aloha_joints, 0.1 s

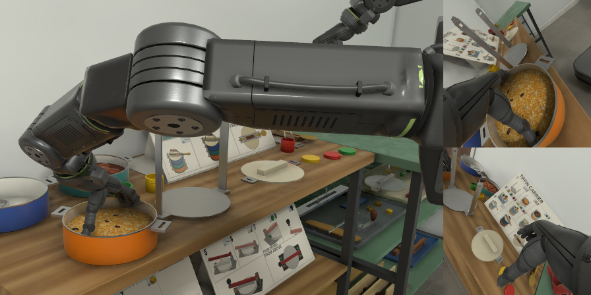R joints 36 134 -34 136 108 -38 24, 351 -381 251, 0 0 -100, 100 0 0, 81, tips 13 -10 103, 18 89 104, 3 89 105, -11 90 102, -24 88 86. L joints 95 26 -126 60 -26 56 92, 593 128 38, 0 1 -100, 6 100 1, 81, tips 11 16 98, 20 -117 84, 3 -119 92, -12 -114 88, -26 -105 70. Torso joints 681. Base. Camera 136 754 414, 36 -89 -29, -92 -39 3
[1.665, 0.449, -2.193, 1.040, -0.453, 0.973, 1.613, 1.00, 0.011, 0.016, 0.098, 0.020, -0.117, 0.084, 0.003, -0.119, 0.092, -0.012, -0.114, 0.088, -0.026, -0.105, 0.070, 0.627, 2.344, -0.592, 2.374, 1.881, -0.658, 0.410, 1.00, 0.013, -0.010, 0.103, 0.018, 0.089, 0.104, 0.003, 0.089, 0.105, -0.011, 0.090, 0.102, -0.024, 0.088, 0.086, 0.681, 0.000, 0.000, 0.000]

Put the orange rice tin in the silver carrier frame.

[1.678, 0.457, -2.190, 1.048, -0.451, 0.981, 1.616, 1.00, 0.012, 0.026, 0.092, 0.020, -0.117, 0.084, 0.006, -0.131, 0.080, -0.014, -0.112, 0.089, -0.025, -0.106, 0.069, 0.630, 2.345, -0.595, 2.376, 1.881, -0.658, 0.409, 1.00, 0.013, -0.010, 0.103, 0.018, 0.089, 0.104, 0.003, 0.089, 0.105, -0.011, 0.090, 0.102, -0.024, 0.088, 0.086, 0.681, 0.000, 0.000, 0.000]
